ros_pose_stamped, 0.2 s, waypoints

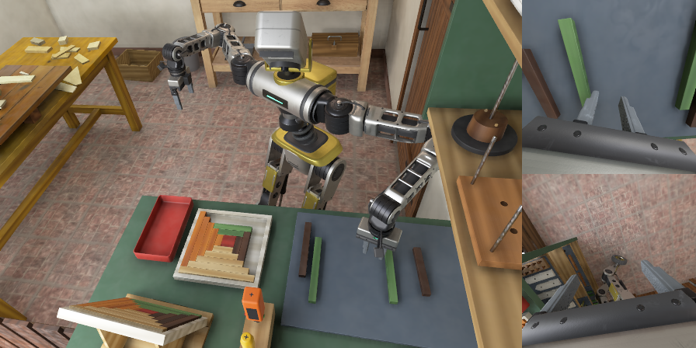R 199 -453 175, 0 0 -100, -87 -50 0, 110. L 234 509 67, 0 -1 -100, 30 -96 1, 37. Base. Camera 828 750 1049, -44 -53 -72, -71 70 -8
right_pose: {position: {x: 0.1986, y: -0.4526, z: 0.1746}, orientation: {x: 0.866, y: -0.501, z: -0.001, w: 0.001}}
right_gripper: {position: 0.1100}
left_pose: {position: {x: 0.2339, y: 0.5088, z: 0.0666}, orientation: {x: 0.989, y: 0.150, z: 0.000, w: 0.003}}
left_gripper: {position: 0.0368}
base: {forward: 0.0000, left: 0.0000, turn_left: 0.000}

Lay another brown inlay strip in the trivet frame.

right_pose: {position: {x: 0.1985, y: -0.4526, z: 0.1746}, orientation: {x: 0.866, y: -0.501, z: -0.001, w: 0.001}}
left_pose: {position: {x: 0.2128, y: 0.5507, z: 0.0644}, orientation: {x: 0.977, y: 0.214, z: 0.000, w: -0.002}}
